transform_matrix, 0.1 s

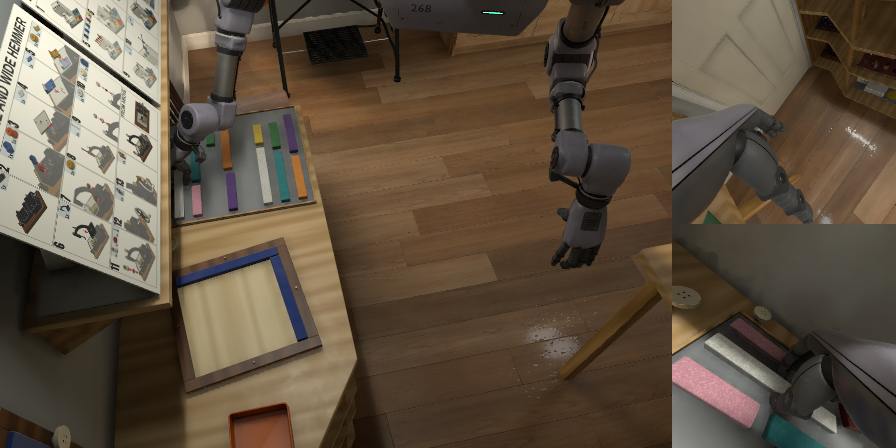R 115 -654 824, 0 0 -100, 35 -94 0, 24, tips 15 26 124, 22 66 125, 5 64 125, -11 40 66, -27 37 59. L 224 299 915, -38 0 -92, -92 -1 38, 96, tips 15 12 123, 26 -105 124, 5 -106 125, -16 -106 122, -40 -102 103. Base. Camera 909 -80 1881, -56 -10 -82, -15 99 -3
right matrix: 0.936 0.351 -0.001 0.115 0.351 -0.936 -0.003 -0.654 -0.002 0.002 -1.000 0.824; gripper: 0.024; thumb: 0.015 0.026 0.124; index: 0.022 0.066 0.125; middle: 0.005 0.064 0.125; ring: -0.011 0.040 0.066; little: -0.027 0.037 0.059
left matrix: 0.011 -0.923 -0.385 0.224 -1.000 -0.010 -0.003 0.299 -0.001 0.385 -0.923 0.915; gripper: 0.096; thumb: 0.015 0.012 0.123; index: 0.026 -0.105 0.124; middle: 0.005 -0.106 0.125; ring: -0.016 -0.106 0.122; little: -0.040 -0.102 0.103
base: 0.000 0.000 0.000

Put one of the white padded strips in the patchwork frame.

right matrix: 0.937 0.350 -0.002 0.114 0.350 -0.937 0.001 -0.654 -0.001 -0.001 -1.000 0.824; gripper: 0.019; thumb: 0.015 0.025 0.124; index: 0.022 0.061 0.125; middle: 0.005 0.062 0.125; ring: -0.011 0.040 0.065
